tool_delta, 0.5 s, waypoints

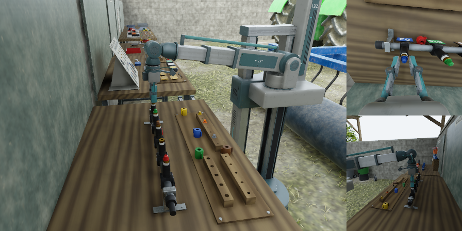R -100 406 1091, -4 100 -1, 26 0 -96, 25. Camera 568, 0 41 91, 100 1 0

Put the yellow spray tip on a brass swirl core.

R514499480500501499499
